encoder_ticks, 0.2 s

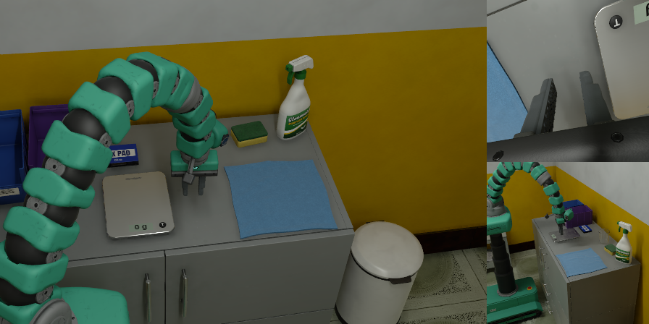R joints 43 15 1 23 1 13 -39, 446 -384 113, 5 -1 -100, 10 100 0, 27. Torso joints 398. Camera -770 -154 1394, 70 -20 -69, -21 -98 8
2537,2219,2056,2311,2061,2200,1600,27,398

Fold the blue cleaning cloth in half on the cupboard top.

2585,2230,2066,2304,2025,2201,1565,24,398
